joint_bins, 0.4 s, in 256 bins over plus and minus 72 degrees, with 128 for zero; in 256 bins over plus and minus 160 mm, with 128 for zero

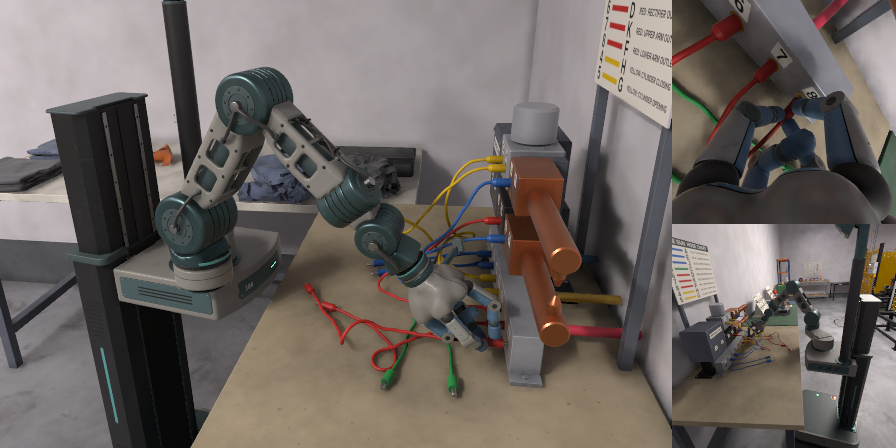R joints 56 -51 26 115 -13 1 74, 668 -101 40, 62 18 -76, 29 -96 0, 2, tips 0 -12 158, 27 0 157, 0 9 156, 23 0 98. Torso joints 555. Base. Camera 758 -962 601, -35 86 -38, 93 36 -2

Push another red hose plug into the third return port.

125 131 132 123 128 129 129 0 128 122 134 127 128 129 128 131 131 128 128 128 128 128 128 128
